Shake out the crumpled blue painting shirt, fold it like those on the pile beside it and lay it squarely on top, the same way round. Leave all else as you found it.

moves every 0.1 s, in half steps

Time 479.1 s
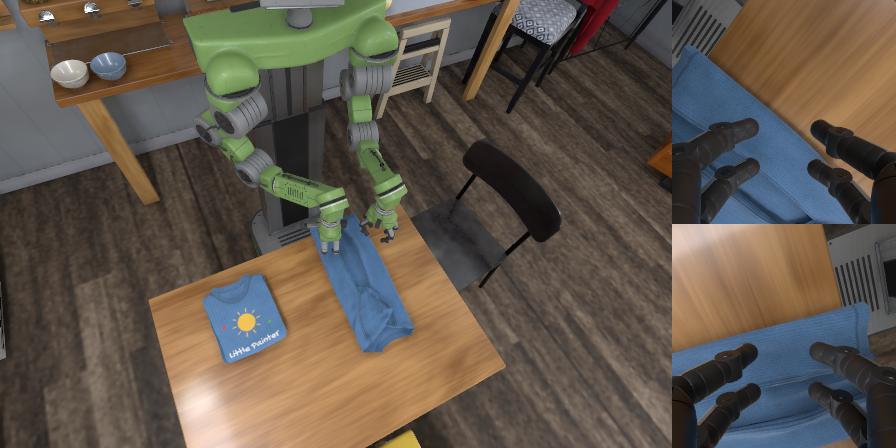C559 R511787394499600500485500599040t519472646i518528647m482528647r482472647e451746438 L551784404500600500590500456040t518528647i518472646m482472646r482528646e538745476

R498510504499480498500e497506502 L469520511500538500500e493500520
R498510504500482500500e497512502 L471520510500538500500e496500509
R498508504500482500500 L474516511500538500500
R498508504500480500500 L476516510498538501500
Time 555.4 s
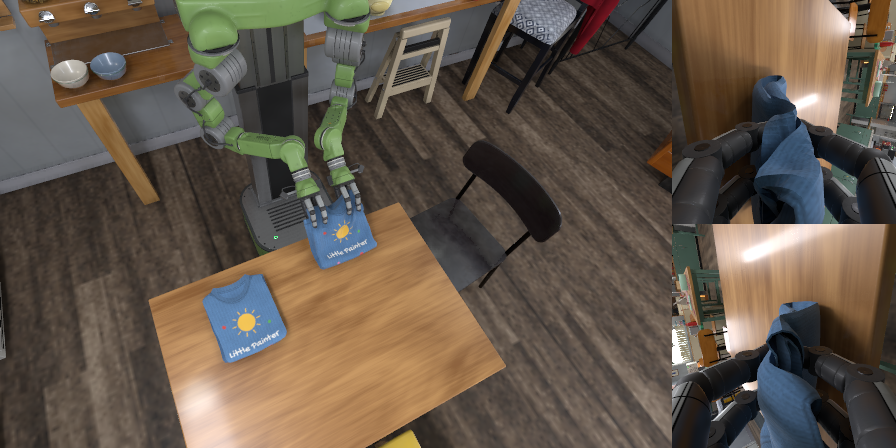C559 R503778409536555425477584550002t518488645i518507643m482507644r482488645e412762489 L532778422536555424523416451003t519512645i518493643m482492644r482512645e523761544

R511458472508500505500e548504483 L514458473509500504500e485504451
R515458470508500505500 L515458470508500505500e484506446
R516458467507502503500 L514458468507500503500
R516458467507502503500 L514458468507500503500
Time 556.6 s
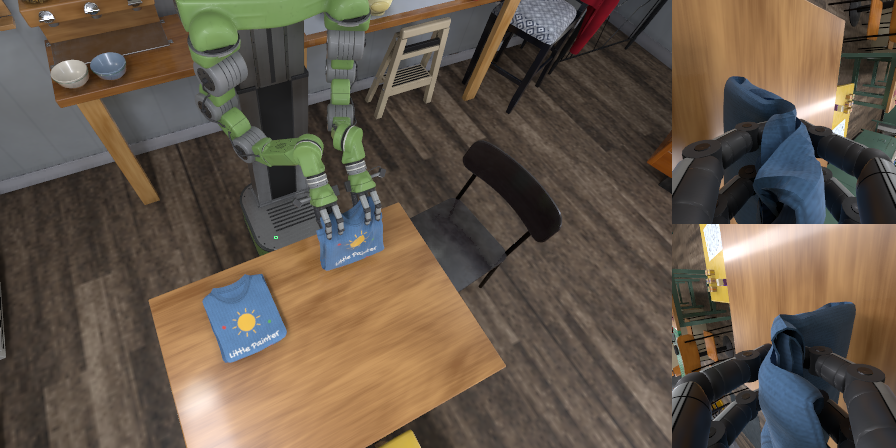C559 R514754385532567433471574561002t518488645i518507643m482507644r482489645e444755469 L543754399532567433529426439003t519512645i518493643m482492644r482511645e520756506

R521468457504500502500 L519466458504500502500
R521470457503500501500r500533480 L521470457504500502500
R518472457503500501500 L521472457503500501500
R520476455504500502500 L520476455503500501500
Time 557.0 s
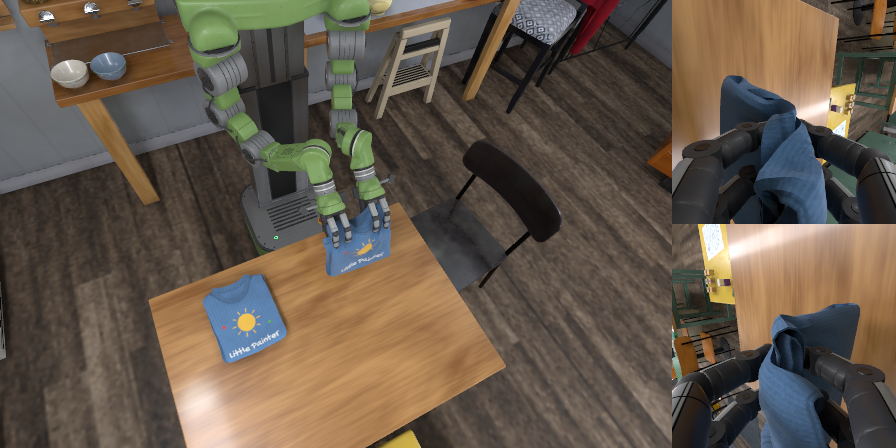C559 R519748375531570435470572563002t518488645i518507643m482507644r482489645e452749460 L548749389531570435530428437003t519512645i518493643m482492644r482511645e522750494

R522476454504500502500 L522476454504500502500
R522478452503500501500 L522478452504500502500
R524480451503500501500 L524480451503500501500
R522482452503500501500 L522482452503500501500
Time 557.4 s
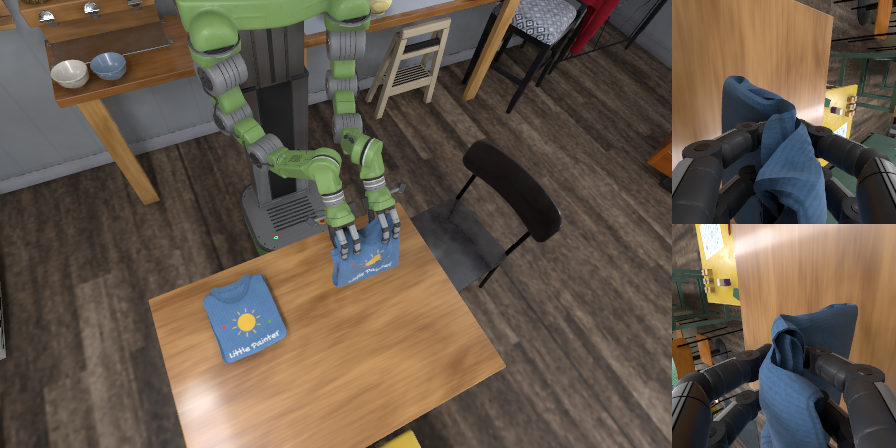C559 R524744364529572438469569565002t518488645i518507643m482507644r482489645e460742451 L553744378530572438531431435003t519512645i518493643m482492644r482511645e525743482

R521484453 L522484454
R518486459500500500500 L518486459501500502500
R516490467502500499500 L516488467
R509494483 L509492483
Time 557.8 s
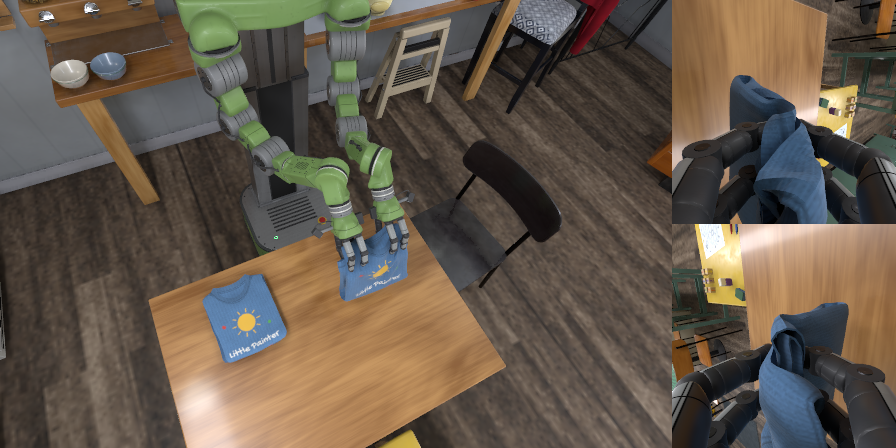C559 R528742356529574439469568567002t518488645i518507643m482507644r482489645e465736443 L557742369529573439532432434003t519512645i518493643m482492644r482511645e527737473

hold
L498498504
hold
hold
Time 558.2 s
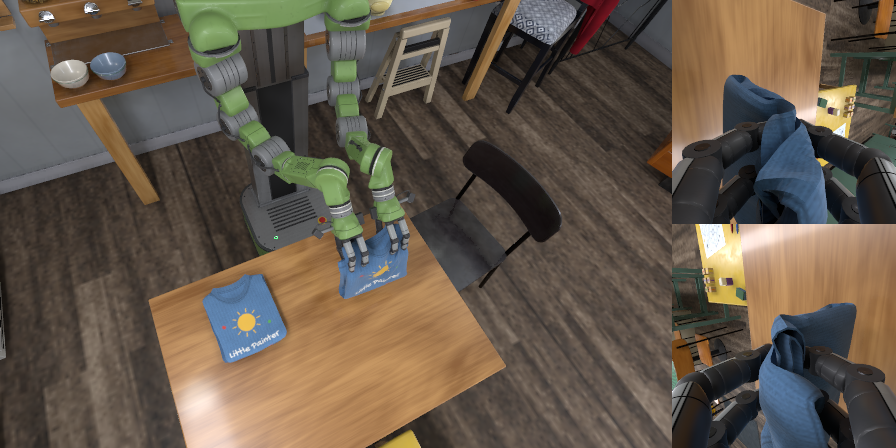C559 R528742356530573439469568566002t518488645i518507643m482507644r482489645e465736443 L557742369530573438532432434003t519512645i518493643m482492644r482511645e527737473

hold
hold
hold
hold
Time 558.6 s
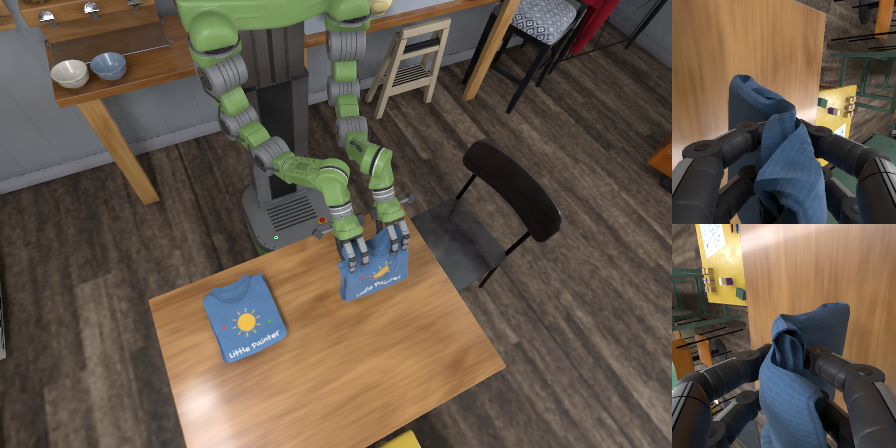C559 R529742356530573439469568566002t518488645i518507643m482507644r482489645e465736443 L557742369530573438532432434003t519512645i518493643m482492644r482511645e527737473

hold
hold
hold
hold
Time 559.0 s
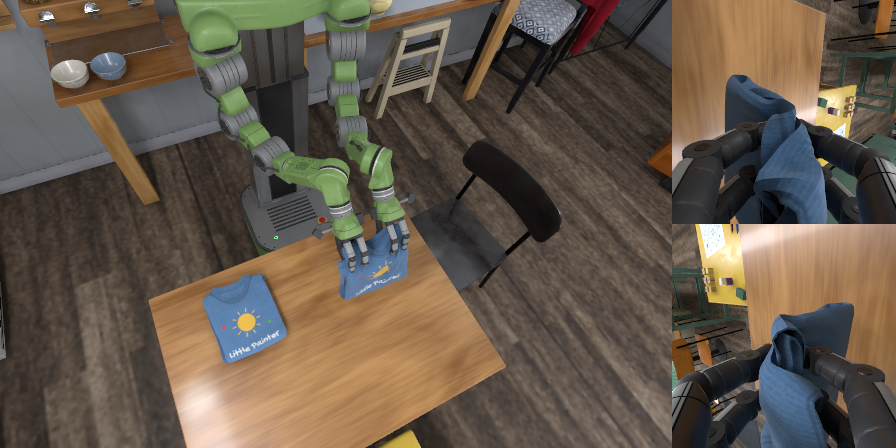C559 R528742356530573439469568566002t518488645i518507643m482507644r482489645e465736443 L557742369530573438532432434003t519512645i518493643m482492644r482511645e527737473

hold
hold
hold
hold
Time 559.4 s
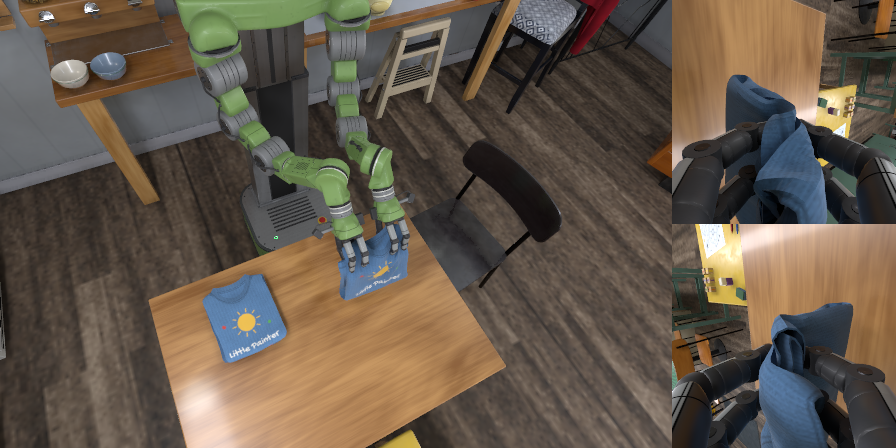C559 R528742356530573439469568566002t518488645i518507643m482507644r482489645e465736443 L557742369530573438532432434003t519512645i518493643m482492644r482511645e527737473

hold
hold
hold
hold
hold
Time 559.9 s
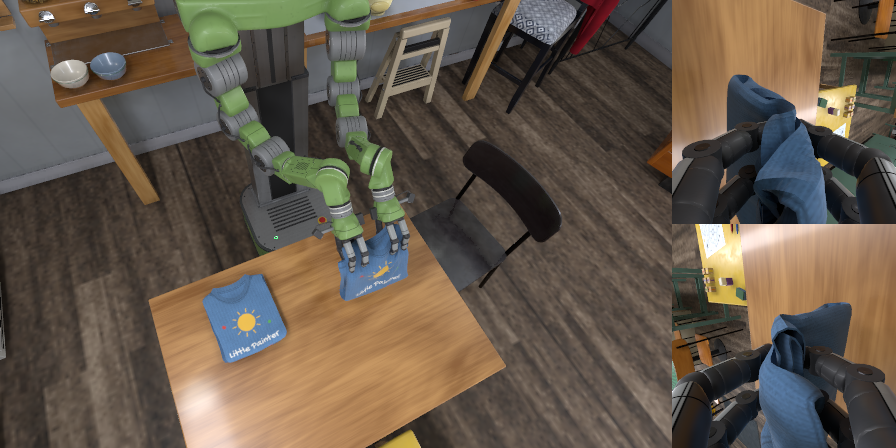C559 R528742356530573439469568566002t518488645i518507643m482507644r482489645e465736443 L557742369530573438532432434003t519512645i518493643m482492644r482511645e527737473

hold
hold
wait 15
B500499500
B500495500
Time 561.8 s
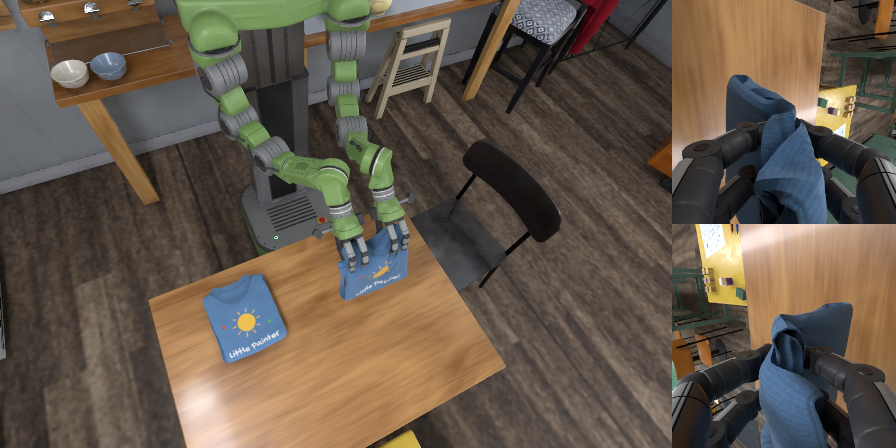C559 R528742356530573439469568566002t518488645i518507643m482507644r482489645e465736443 L557742369529573438532432434003t519512645i518493643m482492644r482511645e527737473

B500486500
B500476500
R490498499500500500500 B500467500
B500459500
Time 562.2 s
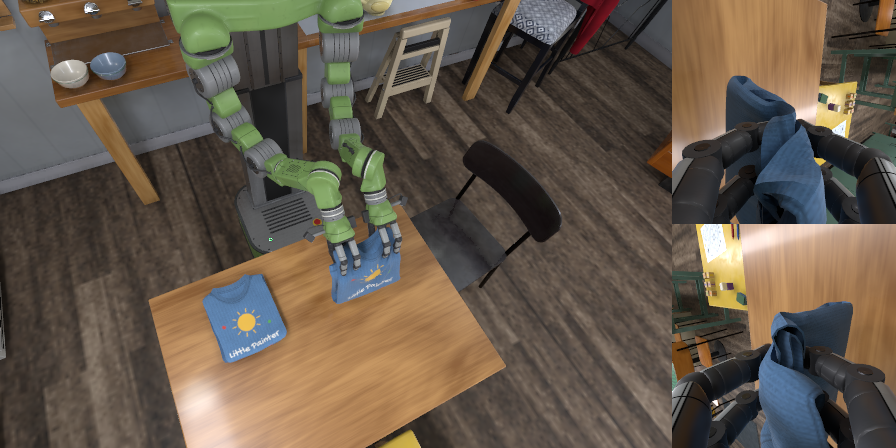C559 R521742352529573438469568566002t518488645i518507643m482507644r482489645e456736439 L549742366529573438532432434003t519512645i518493643m482492644r482511645e519737469

B500452500
B501445500
R498498501 B501441500
B500438500
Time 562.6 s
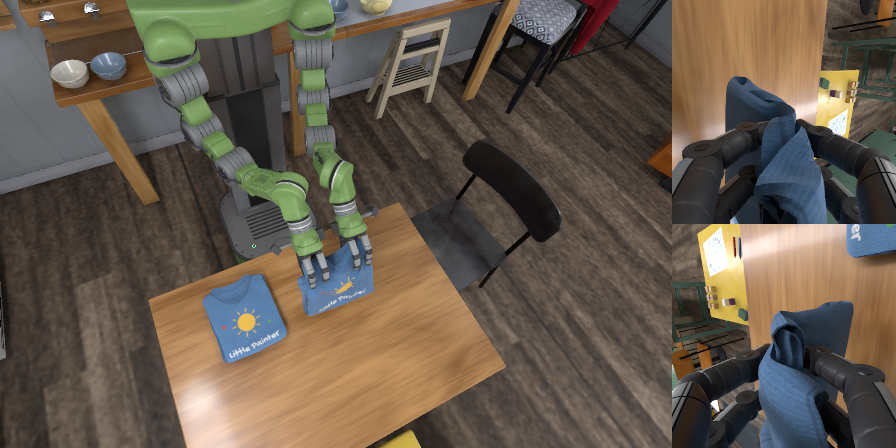C559 R500742342529573439469568566002t518488645i518507643m482507644r482489645e436736429 L528742355529573438532432434003t519512645i518493643m482492644r482511645e498737459

B500435500
B501434500
B501434500
B500437500
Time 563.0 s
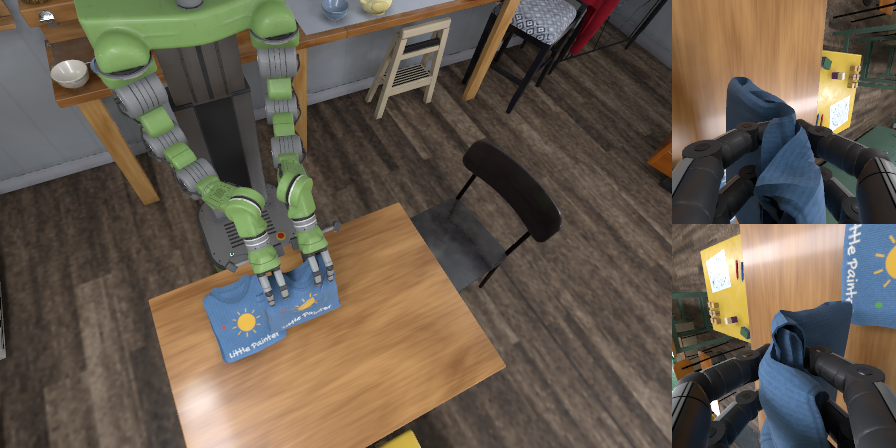C559 R474742330529573439469568566002t518488645i518507643m482507644r482489645e410736417 L502742343530573438532432434003t519512645i518493643m482492644r482511645e473737447

B500441500
B500446500
L505498504500502500500 B500451500
B500458500
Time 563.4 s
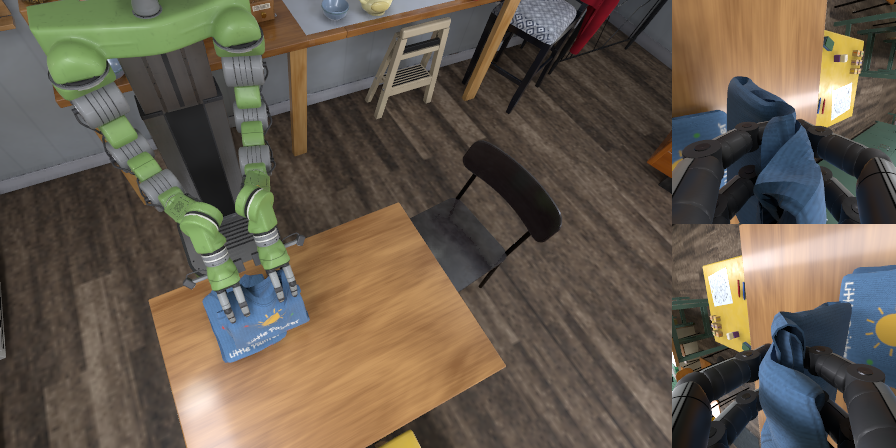C559 R452742319529573439469568566002t518488645i518507643m482507644r482489645e389736407 L480742333530573438531432434003t519512645i518493643m482492644r482511645e451737437

B501466500
B501475499
B500484499
hold
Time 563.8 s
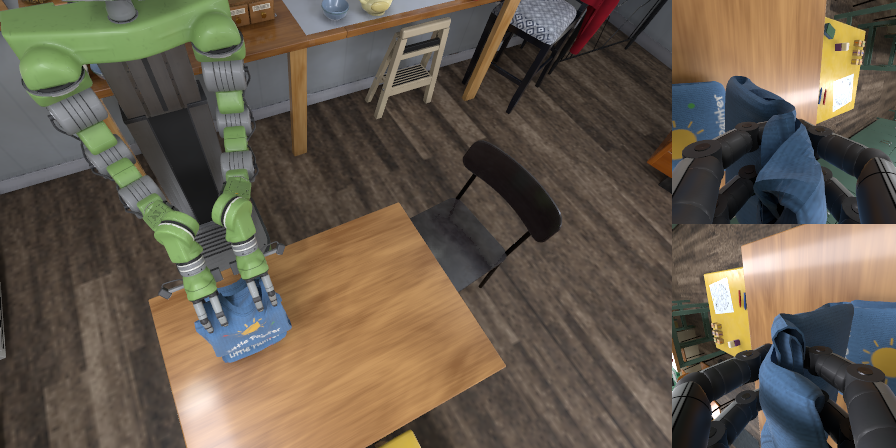C559 R441742314529573439469568566002t518488645i518507643m482507644r482489645e378736402 L470742327529573438531432434003t519512645i518493643m482492644r482511645e441737431

hold
hold
hold
hold
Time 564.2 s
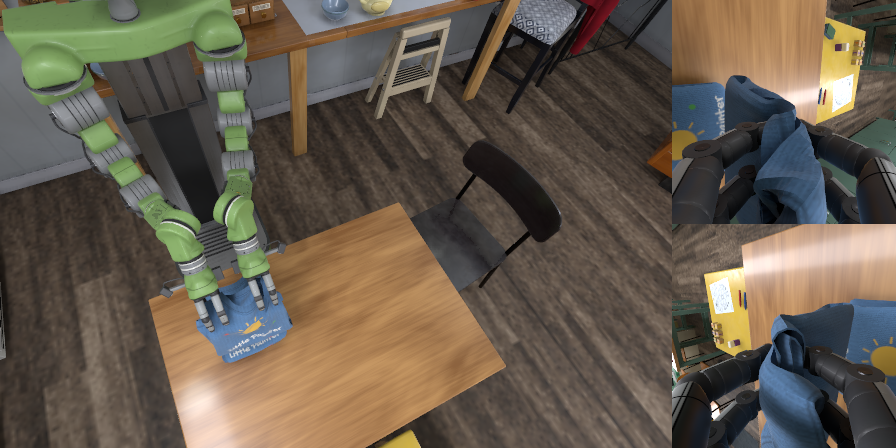C559 R442742315529573438469568566002t518488645i518507643m482507644r482489645e378736402 L471742328529573438531432434003t519512645i518493643m482492644r482511645e441737431

hold
hold
hold
L500498504
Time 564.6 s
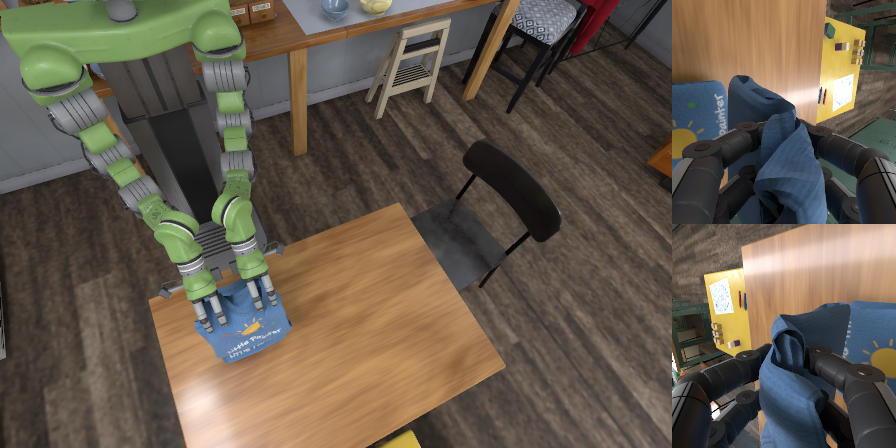C559 R441742314529573439469568566002t518488645i518507643m482507644r482489645e378736402 L470742328529573438531432434003t519512645i518493643m482492644r482511645e441737431

hold
hold
L498498501
R498500501
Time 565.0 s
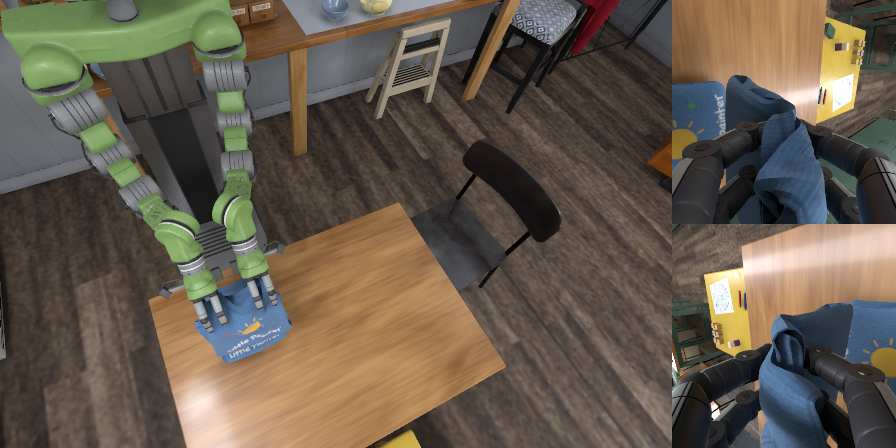C559 R441742314529573439469568566002t518488645i518507643m482507644r482489645e378736402 L470742328529573438531432434003t519512645i518493643m482492644r482511645e441737431

R501504497 L501504497
R501510495 L501510495
R502514492 L502514492
R501516490497500499500 L502516492
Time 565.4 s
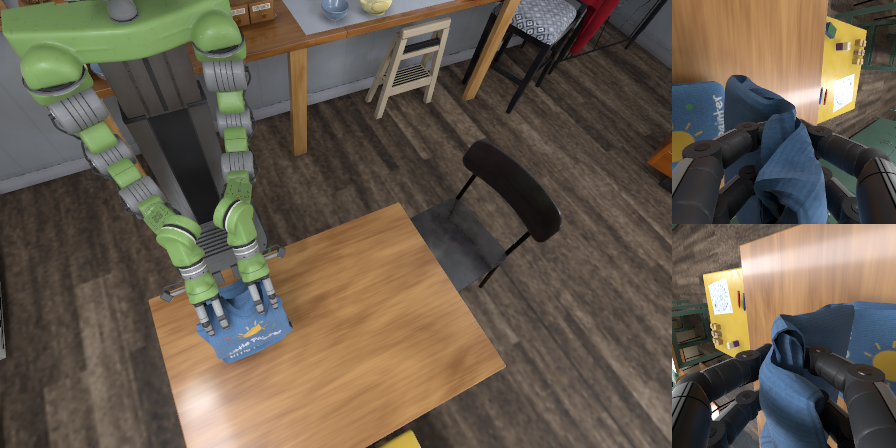C559 R442745312529573438469568566002t518488645i518507643m482507644r482489645e378736401 L471745326529573438531432434003t519512645i518493643m482492644r482511645e441737431

R500518493 L500520493497500499500
R500520496 L500520496
R500522496497500499500 L500520496
R500522496 L501520497497498499500
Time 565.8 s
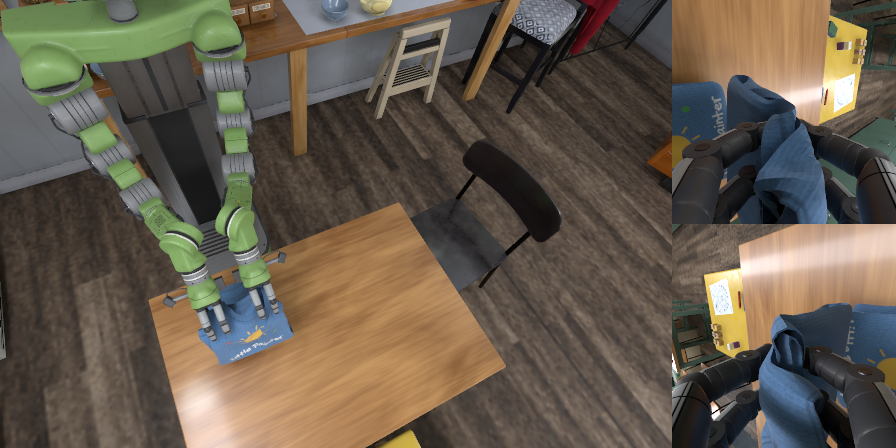C559 R442750311529572437469569565002t518488645i518507643m482507644r482489645e378739401 L471750324529572437531431435003t519512645i518493643m482492644r482511645e441739431

R499520498497500499500 L501520497
R499518498496500498500 L498518501497500499500
R498518504 L496516505496500498500
R494516510496500498500 L496516509496500498500
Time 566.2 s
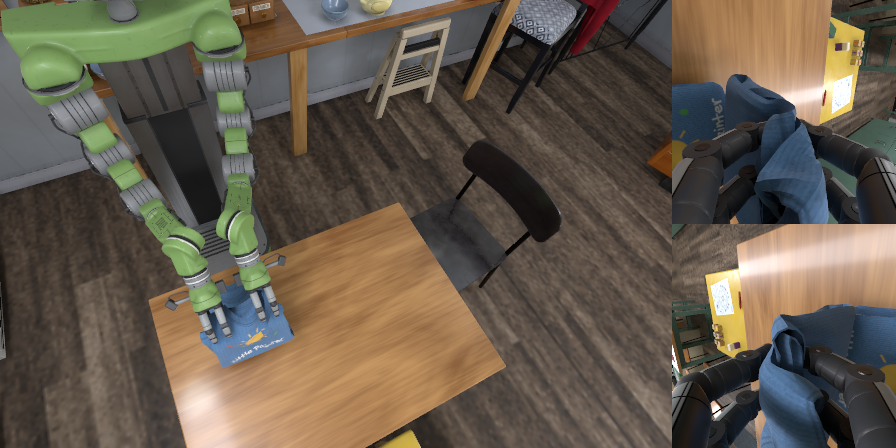C559 R442754310530571436470571564002t518488645i518507643m482507644r482489645e376742403 L471754324531570436531429437003t519512645i518493643m482492644r482511645e440742433

R493514516493500497500 L493516516496500498500
R491516520493500497500 L491514520493500497500
R489516525493500497500 L488516523493500497500
R488516526493500497500 L488516526493500497500
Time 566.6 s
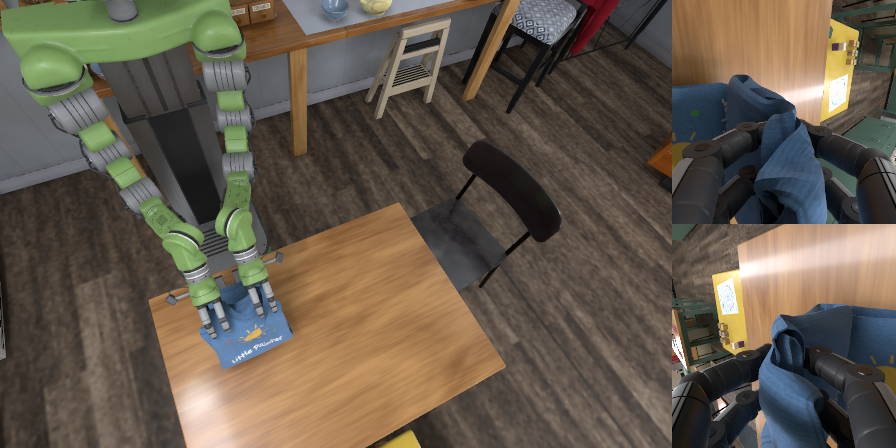C559 R440758315532567433472574560002t518488645i518507643m482507644r482489645e373747408 L469758328532567433529426440003t519512645i518493643m482492644r482511645e439747439

R488516526493500497500 L488516526493500497500
R488518526493500497500 L488518526493500497500
R487520524493500497500 L489520525493500497500
R488520523493500497500 L488520523493500497500
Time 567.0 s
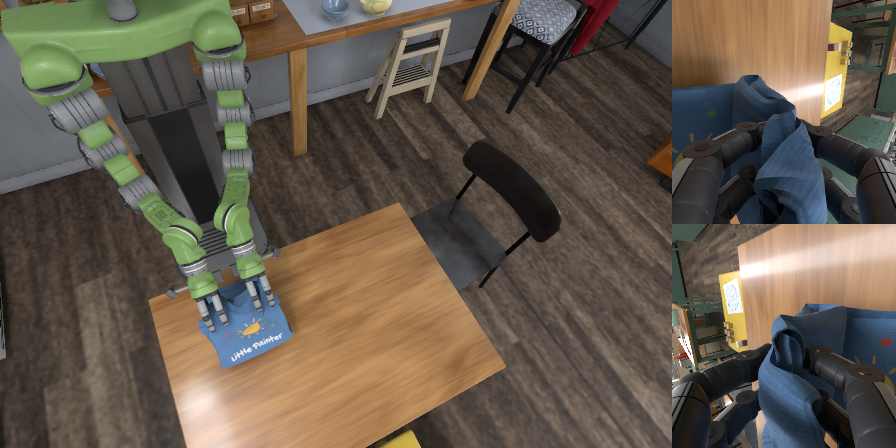C559 R438762320533563430473578557002t518488645i518507643m482507644r482489645e368752414 L467762333533563430527422443003t519512645i518493643m482492644r482511645e437752447

R489520525492500498500 L487520524493500497500
R488522526492500498500 L488520526493500497500
R488524526493500497500 L489522528493500497500
R488522526493500497500 L488524526493500497500
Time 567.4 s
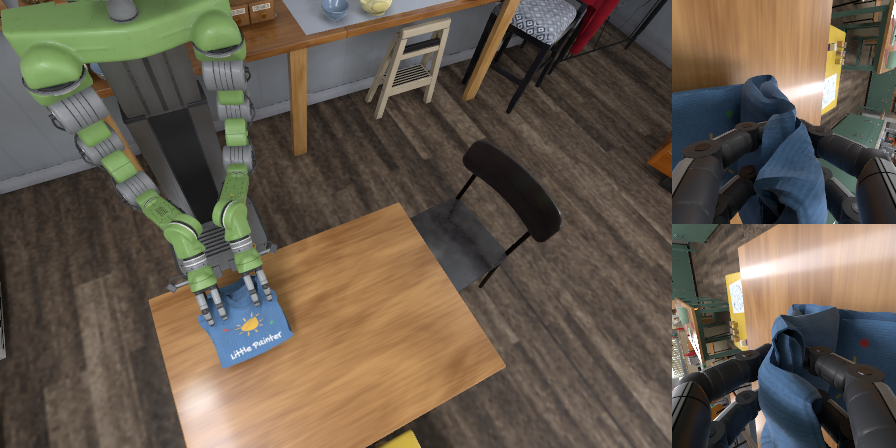C559 R436766324535559427475581553002t518488645i518507643m482507644r482489645e363757420 L464766338535559427526419447003t519512645i518493643m482492644r482512645e435757455

R489522525 L488524523493500497500
R488524523497500499500 L490522522
R489522521 L489522521
R491522520499500498500 L491524520
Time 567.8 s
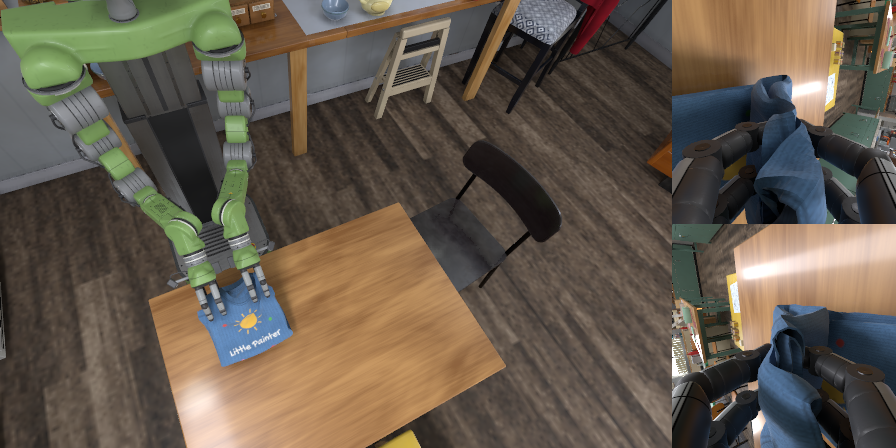C559 R433771329535557425475582551002t518488645i518507643m482507644r482489645e358760426 L462772343535557426525418449003t519512645i518493643m482492644r482512645e434760462

R491522520 L491522520499500498500
R491524520 L491522520
R491522520 L491522520
R491520517497500499500 L491520517498500501500
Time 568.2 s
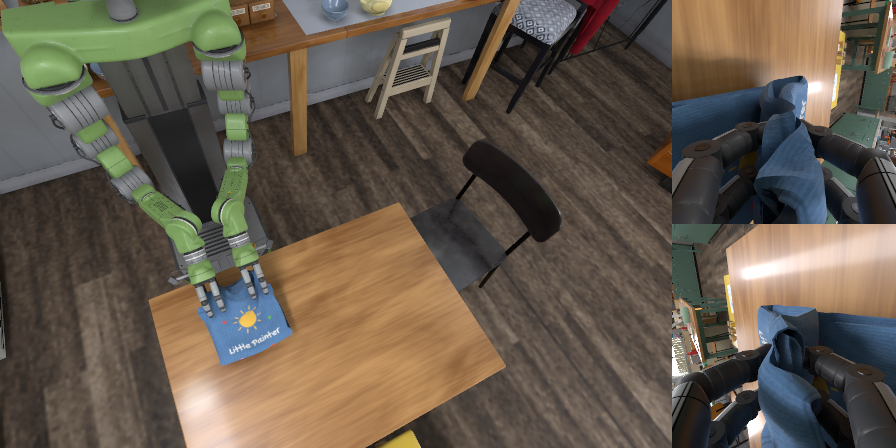C559 R431776333535556425476583551002t518488645i518507643m482507644r482489645e354762429 L460777347536556425524417449003t519512645i518493643m482492644r482512645e433762467

R493520516 L493520516
R495520515 L493520516
R494518513 L494518513
R494516513503500501500 L494518513502500499500
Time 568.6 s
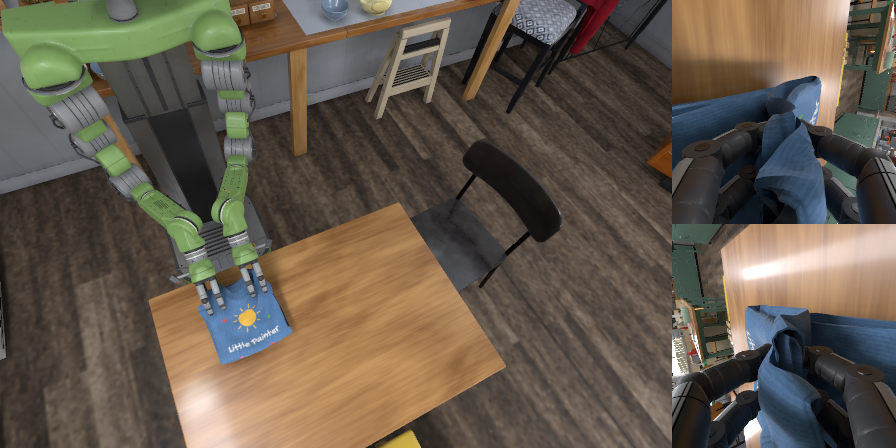C559 R430781336535556425476583551002t518488645i518507643m482507644r482489645e352763432 L459781350536556425524417449003t519512645i518493643m482492644r482512645e433763471

R494516513 L494516513503500501500
R493516511504500502500 L494514510504500502500
R494516510504500502500 L494514510504500502500
R496514509504500502500 L494514510504500502500
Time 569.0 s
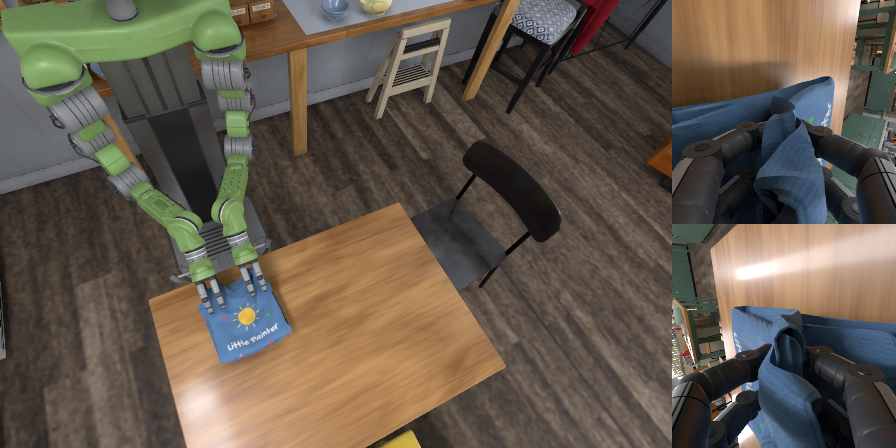C559 R429785338534559427475581553002t518488645i518507643m482507644r482489645e350763433 L458785352535559427525419447003t519512645i518493643m482492644r482512645e433764473

R496512509504500502500 L496512509504500502500
R497506507 L497508507504500502500
R498502504503500501500 L498504504503500501500
hold
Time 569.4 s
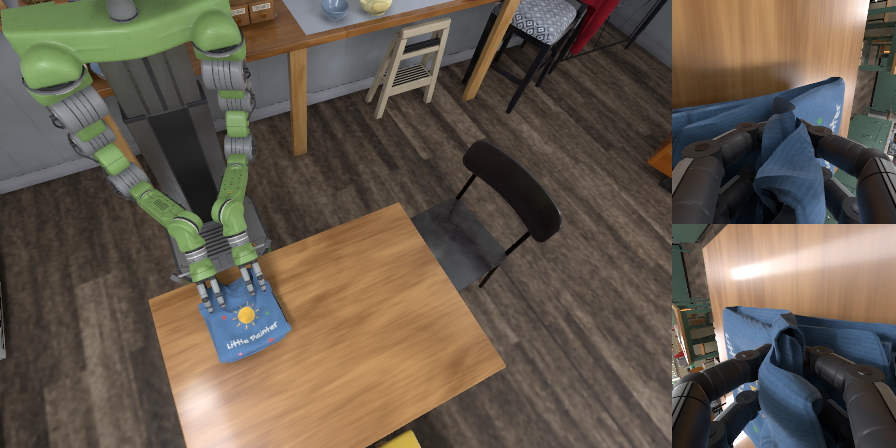C559 R429786339534561428474579555002t518488645i518507643m482507644r482489645e350763434 L457786353534561428526420445003t519512645i518493643m482492644r482512645e433764473

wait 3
L499498503
L499496503
R499498503
hold
hold
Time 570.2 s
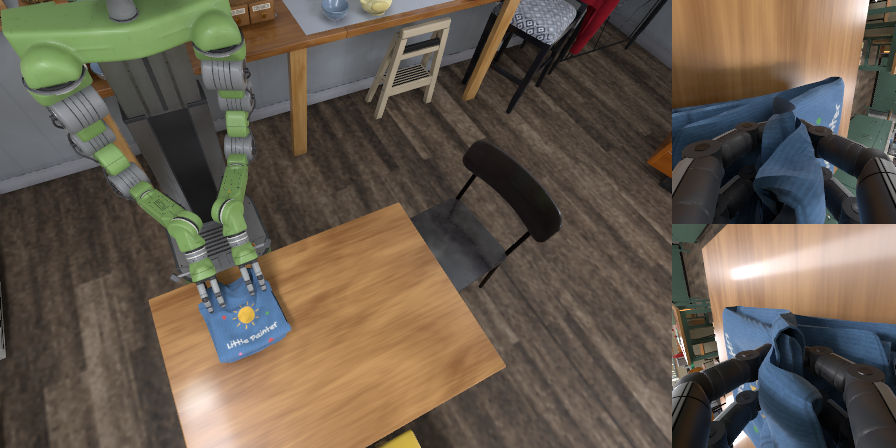C559 R429786339534561428474579555003t518488645i518507643m482507644r482489645e350763434 L457786353534561428526420445003t519512646i518493643m482492644r482512645e433764473

hold
Rt500521489i500474485m500472484r500530483 Lt500478489i500525486m500527484r500469482
Rt500520490i500476487m500474485r500528484 Lt500480490i500523488m500525486r500471484
Rt500518491i500479489m500477487r500526486 Lt500482491i500521489m500522488r500474486
Rt500510496i500489496m500488495r500515494 Lt500490495i500510496m500512495r500484493
Rt500499500i500504502m500504501r500501500 Lt500501500i500496502m500497501r500499500
R500498500t500496501i500510503m500509502r500495501 Lt500504501i500491503m500492502r500505501
R500496500t500496501i500511503m500510502r500494501 Lt500504501i500490503m500491502r500505501
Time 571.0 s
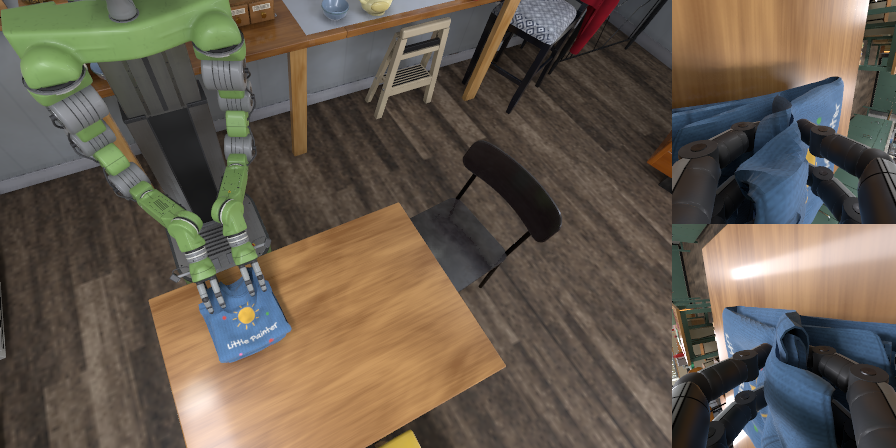C559 R429786339534561428474579555011t518485646i518513646m482513646r482486646e350763433 L457786353534561428526420445012t519515646i518487645m482487646r482514646e433764473

Rt500496501i500509502m500508502 Lt500504501i500491503m500493502r500505501
Rt500496501m500505501r500496501 L500498500t500504500i500494501m500494501r500504500
R500498500t500498500i500502500m500502500 L499496498t500502500i500498500m500498500
R501496497t500497500i500503500m500503500r500496500 L501494497t500503500i500498500m500497500r500504500
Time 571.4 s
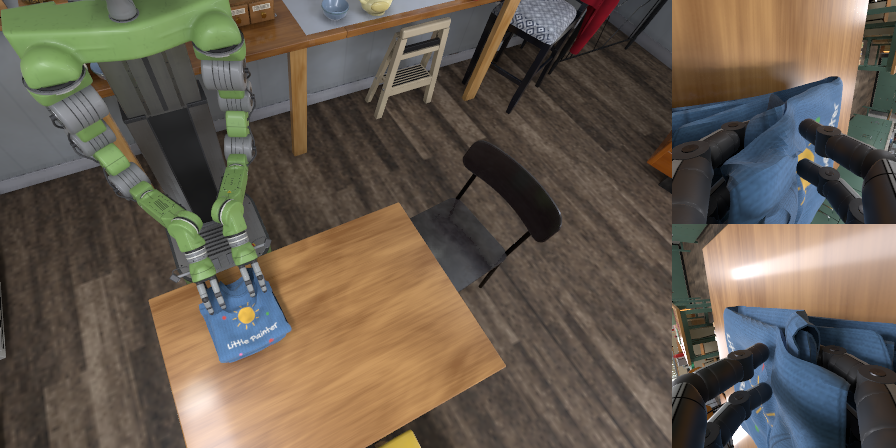C559 R429786339534561428474579555022t518481647i518519647m482519647r482482647e350763433 L457786352534561428526420445022t519519647i518481647m482481647r482519647e433764473

R501494497 L501494497i500498500
R501494497t500496500i500504500m500504500r500496500 L502494499t500504500i500496500m500496500r500504500
R501494497r500497500 L502494499
R501494497t500496500i500504500m500504500r500496500 L501494497t500504500i500496500m500496500r500504500
